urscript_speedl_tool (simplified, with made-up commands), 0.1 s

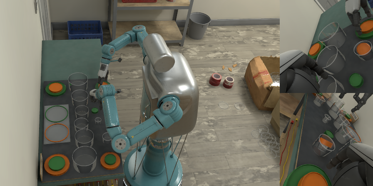R -101 1463 1587, 0 100 -2, -33 -2 -95, 57, tips 16 -2 125, 15 96 126, 6 44 74. L -119 1372 1309, -1 100 1, 69 1 -72, 42, tips 15 -7 125, 16 -85 125, 6 -44 74. Base. Camera 1515, 7 69 72, 100 -10 0

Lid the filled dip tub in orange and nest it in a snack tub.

right: speedl(in_tool([0.000, 0.000, 0.000, 0.00, 0.00, 0.00]), a=5)
right: rq_move(103)
right: set_thumb([0.000, 0.000, 0.000])
right: set_index([0.000, 0.000, 0.000])
right: set_middle([0.000, 0.000, 0.000])
left: speedl(in_tool([0.093, -0.141, 0.149, 0.01, 0.00, 0.13]), a=5)
left: rq_move(144)
left: set_thumb([0.000, 0.000, 0.000])
left: set_index([0.000, 0.000, 0.000])
left: set_middle([0.000, 0.000, 0.000])
set_base([0.000, 0.000, 0.00])
